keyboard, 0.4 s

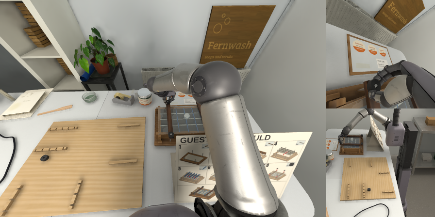R 31 461 461, 1 100 0, 76 0 65, 18, tips 12 22 104, 21 54 105, 6 53 105, -8 36 47. Base. Head -6 49. Camera 563, 0 75 66, 100 0 0

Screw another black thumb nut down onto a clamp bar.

> f1 s1 e24 x15
